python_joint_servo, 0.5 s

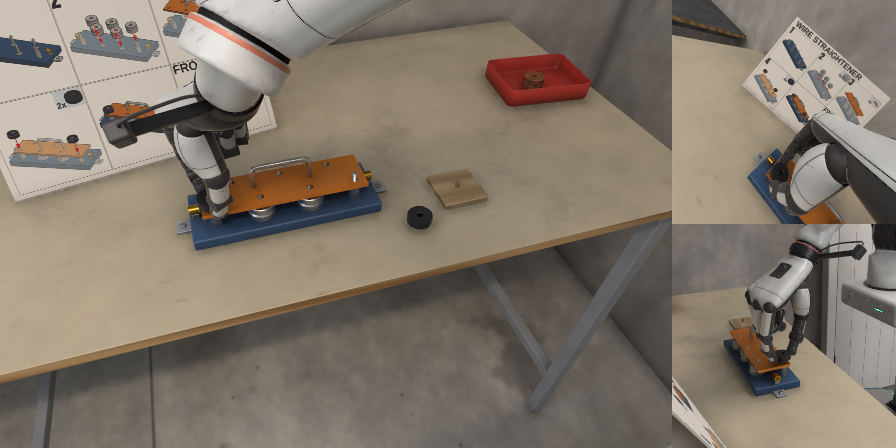R joints -32 24 101 -38 25 39, 641 341 75, 0 0 -100, 97 23 0, 15, tips 22 41 176, 21 92 178, 10 62 91, -14 58 81, -31 58 74. Torso joints 465. Camera 139 359 507, 65 -25 -72, -36 -93 0
arm.servo_j([-0.565, 0.420, 1.768, -0.665, 0.441, 0.676])
arm.gripper.move(0.015)
arm.move_thumb(0.022, 0.041, 0.176)
arm.move_index(0.021, 0.092, 0.178)
arm.move_middle(0.010, 0.062, 0.091)
arm.move_ring(-0.014, 0.058, 0.081)
arm.move_little(-0.031, 0.058, 0.074)
torso.move(0.465)

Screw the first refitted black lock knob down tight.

arm.servo_j([-0.631, 0.452, 1.716, -0.927, 0.669, 1.067])
arm.gripper.move(0.001)
arm.move_thumb(0.022, 0.049, 0.174)
arm.move_index(0.023, 0.082, 0.176)
arm.move_middle(0.009, 0.064, 0.089)
arm.move_ring(-0.015, 0.061, 0.079)
arm.move_little(-0.030, 0.059, 0.073)
